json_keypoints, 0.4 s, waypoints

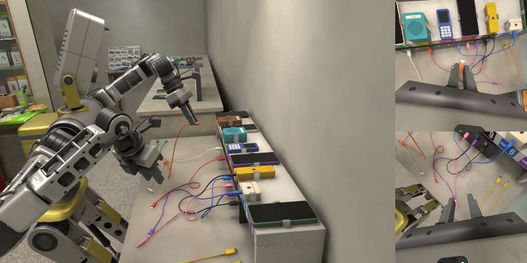R 318 -317 225, 29 37 -89, 79 -61 0, 30. L 449 -40 276, 42 -18 -89, -40 -92 0, 11. Base. Camera 393 -988 610, 7 93 -37, 99 -10 -6
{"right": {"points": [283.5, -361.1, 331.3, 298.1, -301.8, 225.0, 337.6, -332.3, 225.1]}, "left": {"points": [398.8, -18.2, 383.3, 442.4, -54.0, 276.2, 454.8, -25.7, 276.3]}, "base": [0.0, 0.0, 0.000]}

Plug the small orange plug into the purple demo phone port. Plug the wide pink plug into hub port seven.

{"right": {"points": [283.7, -361.2, 331.3, 298.2, -301.8, 225.1, 337.7, -332.3, 225.2]}, "left": {"points": [455.6, -106.7, 289.3, 500.6, -119.7, 178.4, 502.1, -99.8, 178.4]}}
